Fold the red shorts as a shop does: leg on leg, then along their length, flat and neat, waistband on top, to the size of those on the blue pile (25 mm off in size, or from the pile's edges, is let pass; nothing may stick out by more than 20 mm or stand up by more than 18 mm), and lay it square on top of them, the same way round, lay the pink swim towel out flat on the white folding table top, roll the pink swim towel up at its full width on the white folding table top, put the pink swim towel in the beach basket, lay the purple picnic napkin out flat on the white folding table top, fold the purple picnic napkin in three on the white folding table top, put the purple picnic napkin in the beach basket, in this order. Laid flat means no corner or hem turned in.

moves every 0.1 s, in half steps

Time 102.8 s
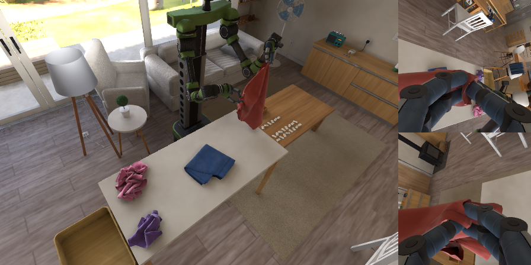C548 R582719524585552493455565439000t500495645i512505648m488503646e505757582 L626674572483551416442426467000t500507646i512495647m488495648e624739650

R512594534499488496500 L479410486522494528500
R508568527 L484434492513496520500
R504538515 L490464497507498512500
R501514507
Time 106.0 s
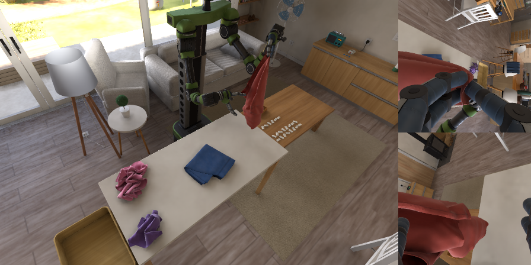C548 R584732529587550498460566436126t500425646i512574647m488574647e504762588 L623662570477557421453422458000t500507646i512495646m488495648e627727642

R426488510512508486500
R393484513516512482500
R383482513518512478500
R382482515518512478500
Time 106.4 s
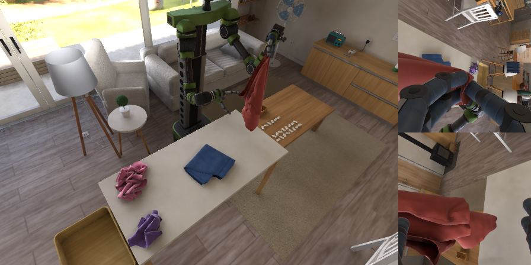C548 R570729530590543497463574443126t500425646i512574647m488574647e497766593 L623662570477557421453422458000t500507646i512495646m488495648e627727642

R386484516518512478500
R404492520518516478500
R423500525519520480500
R438506528519524480500
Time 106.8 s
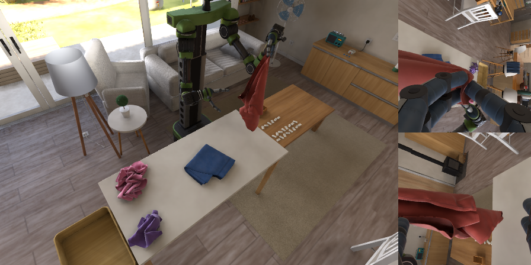C548 R554727532594532493468583455126t500425646i512574647m488574647e490770602 L622662570477557421453422458000t500507646i512495646m488495648e627727642

R445510531519524480500
R445512531521526478500
R445514531521526478500
R445514531521526478500
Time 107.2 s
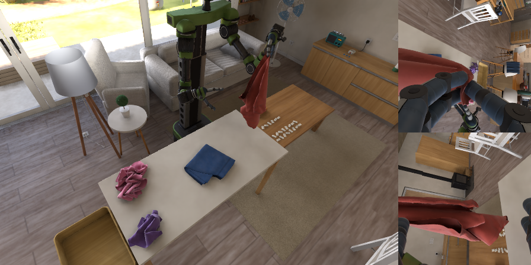C548 R545729537596522482473591469126t500425646i512574647m488574647e487775617 L623662570477557421453422458000t500507646i512495646m488495648e627727642

R447514529521524478500
R447512529521524478500
R450512527519524480500
R463508521513518484500
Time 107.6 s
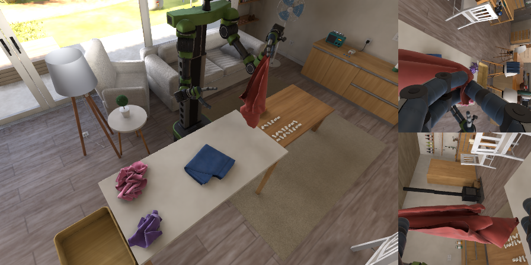C548 R536730541595514471481597484126t500425646i512574647m488574647e487777632 L623662570477557421453422458000t500507646i512495646m488495648e627727642

hold
R492502506
hold
hold
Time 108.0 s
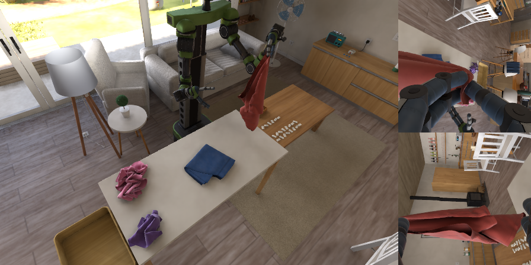C548 R534731542594511467484598487126t500425646i512574647m488574647e487777637 L623662570477557421453422458000t500507646i512495646m488495648e627727642

hold
hold
hold
hold
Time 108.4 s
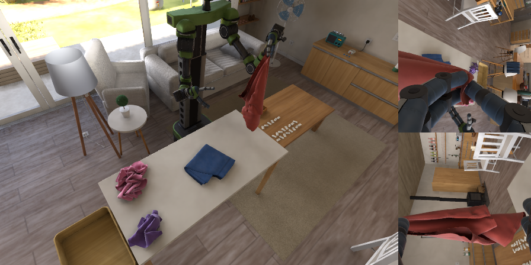C548 R534731542594511467484598487126t500425646i512574647m488574647e487777637 L623662570477557421453422458000t500507646i512495646m488495648e627727642

hold
hold
hold
hold
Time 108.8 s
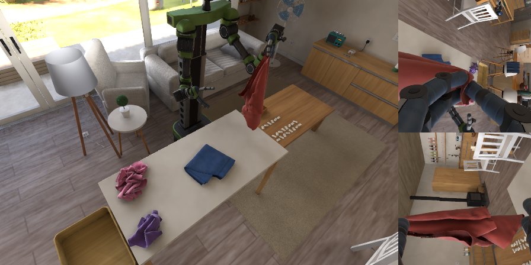C548 R534731542594511467484598487126t500425646i512574647m488574647e487777637 L623662570477557421453422458000t500507646i512495646m488495648e627727642

hold
hold
hold
hold
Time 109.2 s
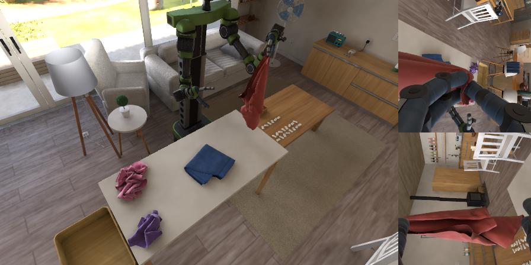C548 R534731542594511467484598487126t500425646i512574647m488574647e487777637 L623662570477557421453422458000t500507646i512495646m488495648e627727642

hold
hold
hold
hold
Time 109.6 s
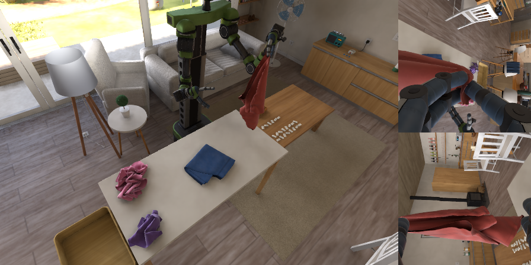C548 R534731542594511467484598487126t500425646i512574647m488574647e487777637 L623662570477557421453422458000t500507646i512495646m488495648e627727642

hold
hold
hold
hold
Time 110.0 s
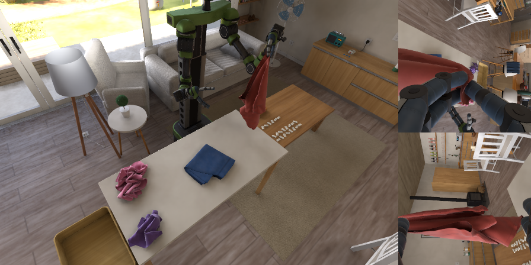C548 R534731542594511467484598487126t500425646i512574647m488574647e487777637 L623662570477557421453422458000t500507646i512495646m488495648e627727642

hold
hold
hold
hold
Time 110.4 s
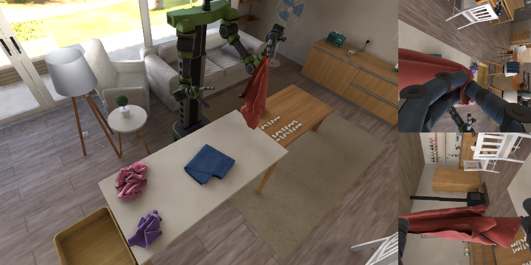C548 R534731542594511467484598487126t500425646i512574647m488574647e487777637 L623662570477557421453422458000t500507646i512495646m488495648e627727642

hold
hold
hold
hold
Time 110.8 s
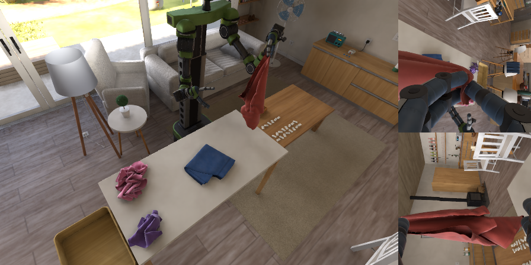C548 R534731542594511467484598487126t500425646i512574647m488574647e487777637 L623662570477557421453422458000t500507646i512495646m488495648e627727642

hold
hold
hold
hold
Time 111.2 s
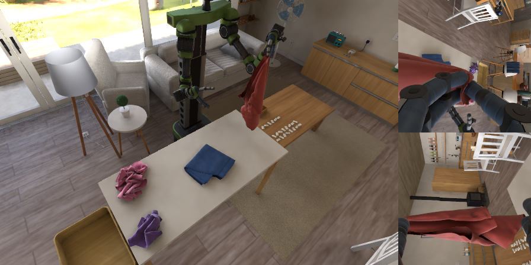C548 R534731542594511467484598487126t500425646i512574647m488574647e487777637 L623662570477557421453422458000t500507646i512495646m488495648e627727642

hold
hold
hold
hold
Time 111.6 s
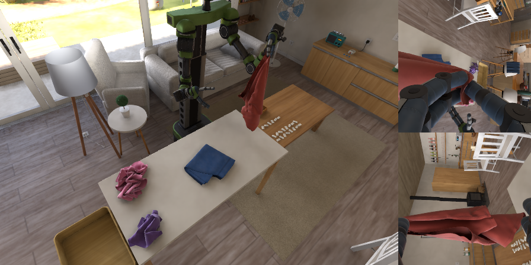C548 R534731542594511467484598487126t500425646i512574647m488574647e487777637 L623662570477557421453422458000t500507646i512495646m488495648e627727642

hold
hold
hold
hold
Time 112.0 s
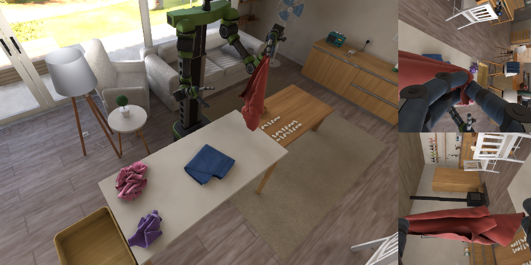C548 R534731542594511467484598487126t500425646i512574647m488574647e487777637 L623662570477557421453422458000t500507646i512495646m488495648e627727642

hold
hold
hold
hold
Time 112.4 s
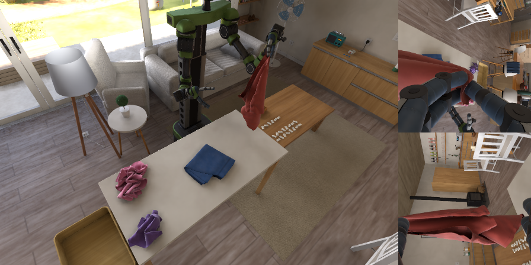C548 R534731542594511467484598487126t500425646i512574647m488574647e487777637 L623662570477557421453422458000t500507646i512495646m488495648e627727642

hold
hold
hold
hold
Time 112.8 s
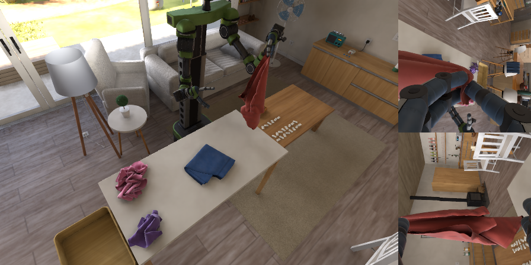C548 R534731542594511467484598487126t500425646i512574647m488574647e487777637 L623662570477557421453422458000t500507646i512495646m488495648e627727642

hold
hold
hold
hold
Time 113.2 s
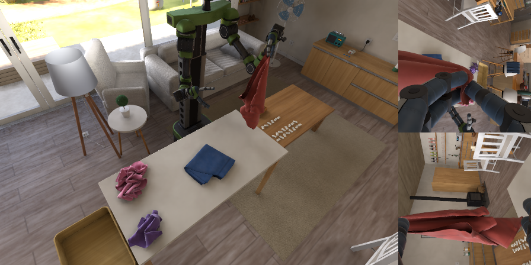C548 R534731542594511467484598487126t500425646i512574647m488574647e487777637 L623662570477557421453422458000t500507646i512495646m488495648e627727642

hold
hold
hold
hold
hold
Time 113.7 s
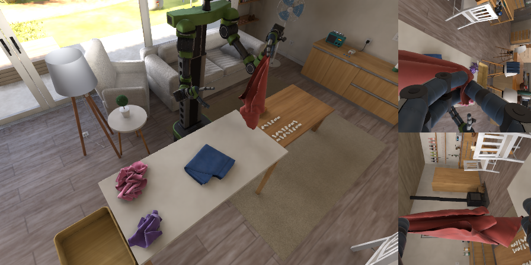C548 R534731542594511467484598487126t500425646i512574647m488574647e487777637 L623662570477557421453422458000t500507646i512495646m488495648e627727642

R519512511514494502500t500505500i500495500m500495500
R539522520528488503500t500512500i500488500m500488500
R555528531541484503500
R560530534544482504500t500510499i500490499m500490499
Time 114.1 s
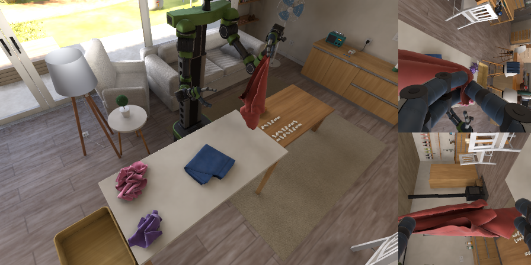C548 R538733544595516474483599498112t500435646i512564647m488564647e487777638 L623662570477557421453422458000t500507646i512495646m488495648e627727642

R560528537545484502500t500510499i500490499m500490499
R557526537542484502500t500502500i500498500m500499500
R554524539542486502500t500515501i500488501m500489501
R551520539542486502500t500502500i500499500m500499500
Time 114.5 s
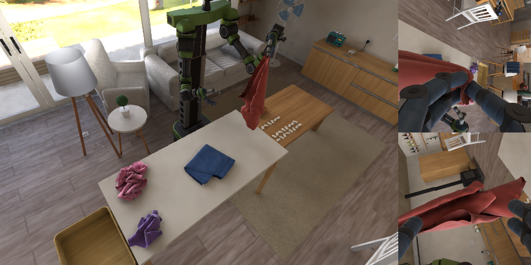C548 R548738550597522487481596521097t500443646i512557647m488557647e487777641 L623662570477557421453422458000t500507646i512495646m488495648e627727642

R549518540542486502500t500515500i500488500m500487500
R551516542541488501500t500498499i500501499m500500499
R549516543541488501500
R548514544540490499500
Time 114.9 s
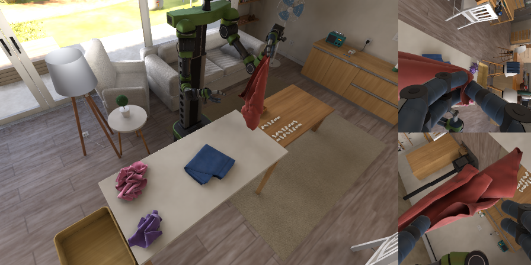C548 R557740556597524500478588541085t500449646i512551647m488551647e486776643 L623662570477557421453422458000t500507646i512495646m488495648e627727642

R545512544540490499500i500502500
R545510544537490499500
R542508543537490499500
R539506540534492498500
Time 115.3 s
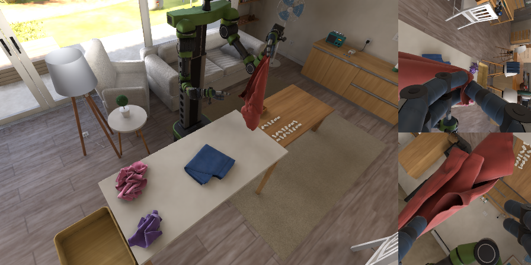C548 R564742563597523511475578558089t500446646i512553646m488553646e485776645 L623662570477557421453422458000t500507646i512495646m488495648e627727642

R526504530527494499500
hold
R503502508
R500502503500500500500
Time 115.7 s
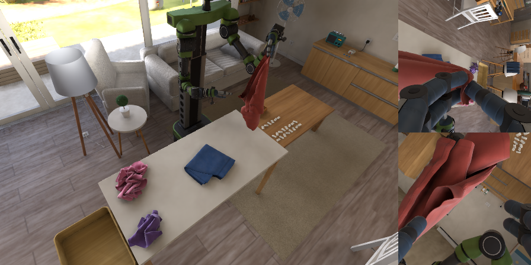C548 R568742567597521516474570566089t500446646i512553647m488553646e484776646 L623662570477557421453422458000t500507646i512495646m488495648e627727642

hold
hold
hold
hold
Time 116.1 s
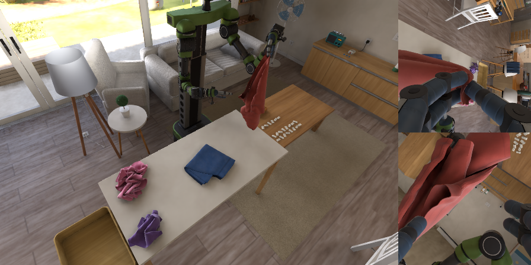C548 R568742567597521515474571566089t500446646i512553647m488553646e484776646 L623662570477557421453422458000t500507646i512495646m488495648e627727642

hold
hold
hold
hold
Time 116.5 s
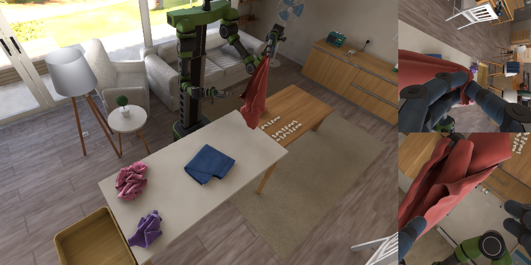C548 R568742567597521515474571566089t500446646i512553647m488553646e484776646 L623662570477557421453422458000t500507646i512495646m488495648e627727642

R501500502t500499500
R515496493503498500500t500491500i500509500m500509500
R530490486506494501500t500485500i500515500m500515500
R544486481507490502500m500514500
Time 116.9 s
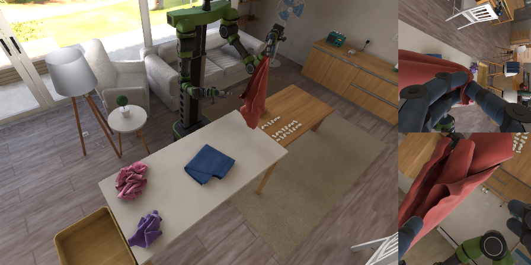C548 R570741566596521517473570567104t500439646i512560647m488560647e485776644 L623662570477557421453422458000t500507646i512495646m488495648e627727642

R548486477508490501500
R550486476507490502500t500497500
R549486479507490502500
R550492489
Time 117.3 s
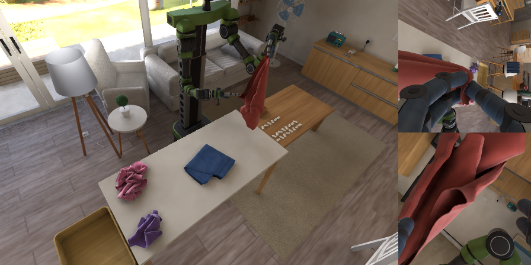C548 R578739562595521523469567568120t500431646i512568647m488568646e489777633 L623662570477557421453422458000t500507646i512495646m488495648e627727642

R550502502503496500500
R551508510
R551512516
R552512518
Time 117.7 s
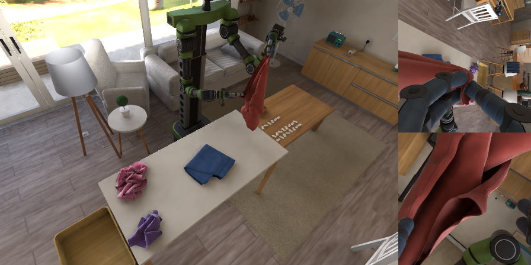C548 R586739562594521526467565568120t500431646i512568647m488568646e491776630 L623662570477557421453422458000t500507646i512495646m488495648e627727642

R549512517
R536510513
hold
R505502503
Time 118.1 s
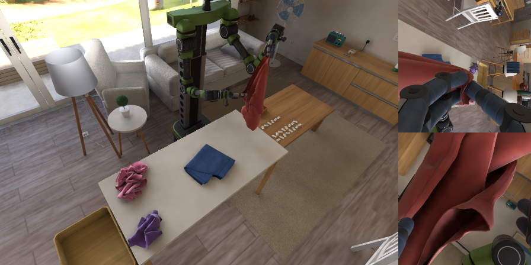C548 R593741564594521526467566568120t500431646i512568647m488568646e492776629 L623662570477557421453422458000t500507646i512495646m488495648e627727642

hold
hold
hold
R498502501
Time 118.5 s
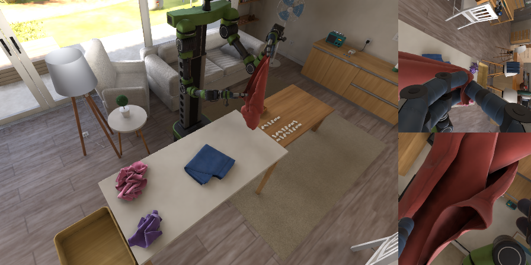C548 R593741564594521525467566568120t500431646i512568647m488568646e492776629 L623662570477557421453422458000t500507646i512495646m488495648e627727642

hold
hold
hold
hold
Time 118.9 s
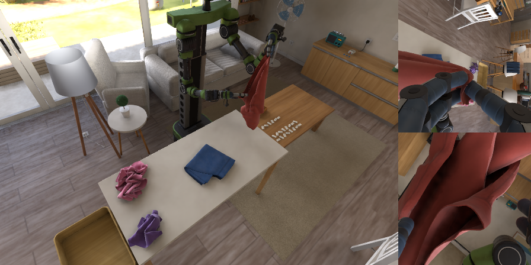C548 R593741564594521525467566568120t500431646i512568647m488568646e492776629 L623662570477557421453422458000t500507646i512495646m488495648e627727642

hold
hold
R498502501
hold
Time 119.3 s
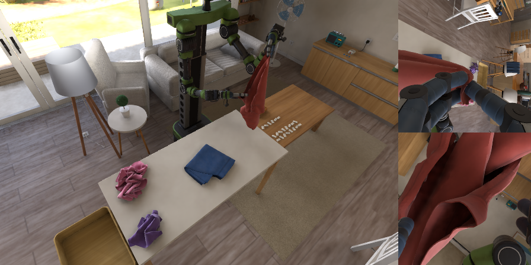C548 R593741564594521525467566568120t500431646i512568647m488568646e492776629 L623662570477557421453422458000t500507646i512495646m488495648e627727642

hold
hold
hold
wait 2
R476504499t500503500i500497500m500496500
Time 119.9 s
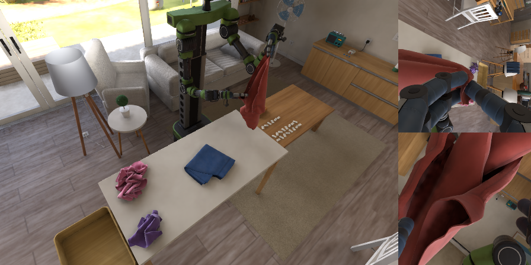C548 R593741564594521525467566568120t500431646i512568647m488568646e492776629 L623662570477557421453422458000t500507646i512495646m488495648e627727642

R456510496t500511500i500488500m500488500
R451514496t500512500i500488500m500488500
R462516500t500511500i500489500m500488500
R478514502t500511500i500488500m500488500
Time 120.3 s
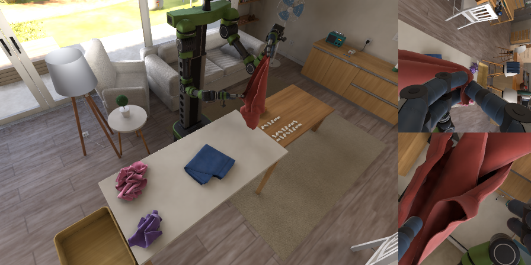C548 R587743563595521525467566568097t500442646i512556647m488556647e490777632 L623662570477557421453422458000t500507646i512495646m488495648e627727642

Rt500511500i500488500m500488500
Rt500511500i500488500m500488500
Rt500511500i500488500m500488500
Rt500511500i500488500m500488500
